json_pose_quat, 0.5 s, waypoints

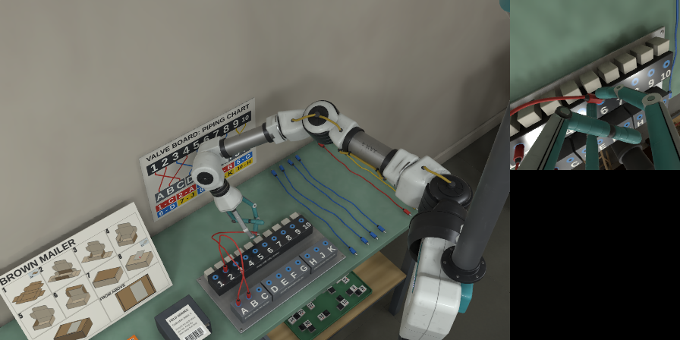R 533 -260 83, -45 -4 -89, -89 -8 45, 37, tips 0 53 154, 11 1 199, -11 0 200. Base. Camera 153 752 1565, 23 -63 -74, -95 -32 -2
{"arm": {"position": [0.533, -0.260, 0.083], "rotation": [0.173, 0.719, -0.654, -0.156], "gripper": 0.037, "thumb": [0.000, 0.053, 0.154], "index": [0.011, 0.001, 0.199], "middle": [-0.011, 0.000, 0.200]}, "base": [0.000, 0.000, 0.000]}

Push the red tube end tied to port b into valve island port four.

{"arm": {"position": [0.553, -0.340, 0.065], "rotation": [0.226, 0.882, -0.403, -0.098], "gripper": 0.023, "index": [0.003, -0.001, 0.197], "middle": [-0.002, -0.001, 0.197]}}
